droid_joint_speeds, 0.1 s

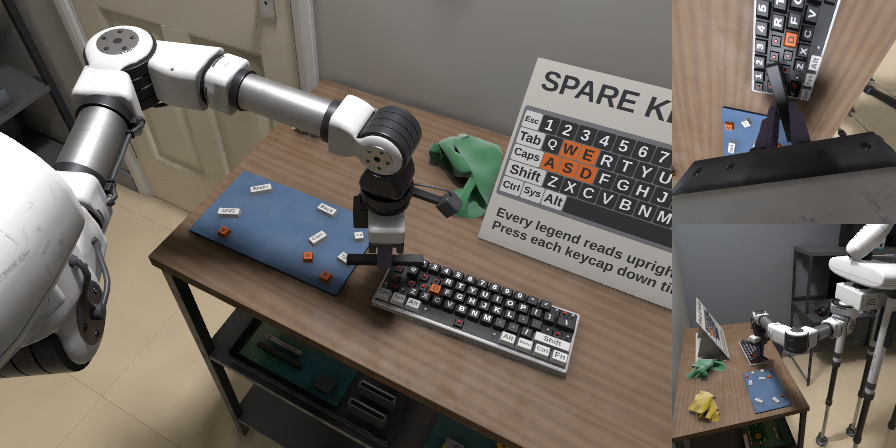R joints -31 95 94 120 87 85 -23, 612 -198 899, 0 1 -100, -91 -42 0, 15. Torso joints 644. Base. Camera 131 -406 1571, 56 34 -75, 46 -88 -5

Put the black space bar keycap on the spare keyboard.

[0.81, -0.13, 0.11, -0.42, 0.14, 0.02, 0.36, 0.88, 0.042, 0.000, 0.000, 0.00]
